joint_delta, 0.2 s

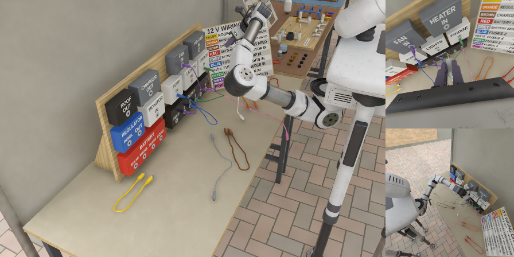R joints -37 114 60 113 96 93 115, 710 -194 392, 66 -11 -74, -24 -97 -6, 12. Torso joints 650. Base. Camera 145 1166 1051, 39 -69 -61, -88 -46 -4

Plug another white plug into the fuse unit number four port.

R555475528473543520509488 T501 B500500500
